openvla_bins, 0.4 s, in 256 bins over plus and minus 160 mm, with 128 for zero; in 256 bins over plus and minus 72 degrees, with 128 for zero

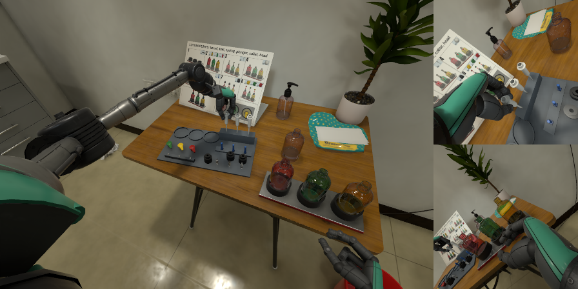R 262 222 447, -50 -48 72, 86 -40 33, 15, tips 15 32 124, 23 61 125, 6 62 125, -10 40 66, -22 39 60. L 34 -109 718, 6 70 71, -82 44 -37, 5, tips 14 -36 125, 24 -58 126, 7 -54 125, -10 -40 63, -21 -39 57. Base. Head 27 39. Camera 1304, -5 -71 -71

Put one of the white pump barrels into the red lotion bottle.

128 128 128 128 128 128 40 128 128 128 128 128 128 128 128 128 128 128 128 128 128 128 127 96 93 128 129 129 0 128 129 128 128 128 128 128 128 128 128 128 127 128 127 127 128 128 128 128 128
